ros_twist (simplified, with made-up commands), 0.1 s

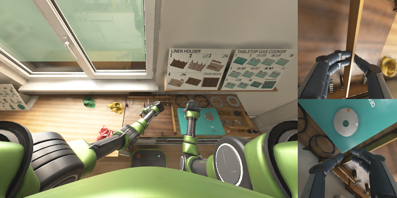R 502 -339 953, 14 0 -99, -85 52 -12, 19, tips 0 -19 145, 12 18 146, -12 18 147. L 469 48 865, 0 27 -96, 0 96 27, 0, tips 0 15 148, 12 0 139, -12 0 140. Base. Head 0 58. Camera 102 -2 1774, 53 0 -85, 0 -100 0

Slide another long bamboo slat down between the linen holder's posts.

right_twist: {linear: {x: 0.000, y: 0.000, z: 0.000}, angular: {x: 0.00, y: 0.00, z: 0.00}}
right_gripper: {position: 0.019}
right_thumb: {thumb_x: 0.000, thumb_y: 0.000, thumb_z: 0.000}
right_index: {index_x: 0.000, index_y: 0.000, index_z: 0.000}
right_middle: {middle_x: 0.000, middle_y: 0.000, middle_z: 0.000}
left_twist: {linear: {x: -0.006, y: 0.001, z: -0.051}, angular: {x: 0.00, y: 0.00, z: 0.00}}
left_gripper: {position: 0.000}
left_thumb: {thumb_x: 0.000, thumb_y: 0.000, thumb_z: 0.000}
left_index: {index_x: 0.000, index_y: 0.000, index_z: 0.000}
left_middle: {middle_x: 0.000, middle_y: 0.000, middle_z: 0.000}
cmd_vel: {linear: {x: 0.000, y: 0.000}, angular: {z: 0.00}}
head: {pan: 0.00, tilt: 0.00}
